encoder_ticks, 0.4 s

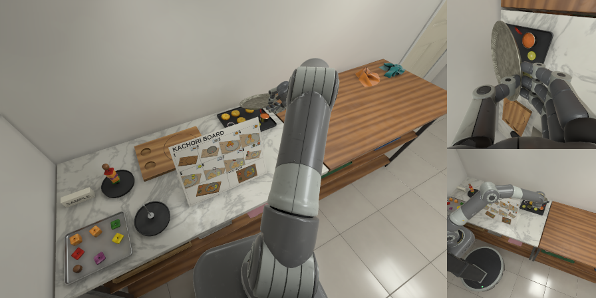R joints 30 55 -9 67 34 56 82, 773 -352 219, 52 18 -83, -79 -26 -55, 0, tips 0 -11 174, 30 6 176, 0 9 177, -30 6 176. Torso joints 880. Base. Camera 14 135 904, 61 -18 -77, -28 -96 0
2391,2671,1942,2806,2433,2685,2984,0,0,-11,174,30,6,176,0,9,177,-30,6,176,880,0,0,2048

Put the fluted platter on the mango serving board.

2345,2746,1962,2660,2365,2784,2944,0,0,14,160,30,-5,171,0,-6,170,-30,-5,170,880,0,0,2048
